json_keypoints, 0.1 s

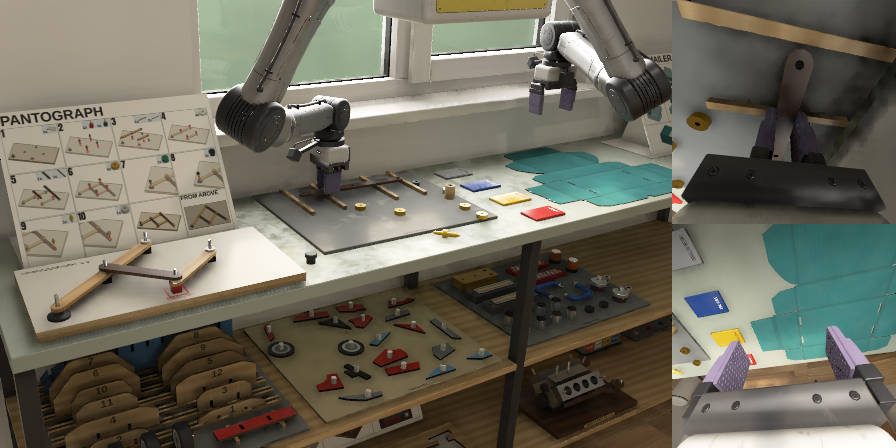R 165 -447 189, 0 0 -100, 0 -100 0, 94. L 268 132 36, 0 -1 -100, 100 -2 0, 21. Base. Camera -1130 929 600, 80 -47 -38, -50 -87 2
{"right": {"points": [165.0, -447.3, 309.2, 164.6, -390.2, 189.2, 164.8, -504.2, 189.1]}, "left": {"points": [267.7, 133.0, 156.2, 288.5, 131.9, 36.2, 247.7, 132.7, 36.1]}, "base": [0.0, 0.0, 0.000]}

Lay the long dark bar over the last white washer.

{"right": {"points": [165.1, -446.9, 309.3, 164.7, -389.8, 189.4, 164.9, -503.8, 189.3]}, "left": {"points": [260.5, 149.7, 174.3, 270.9, 148.6, 54.3, 250.9, 149.5, 54.3]}}
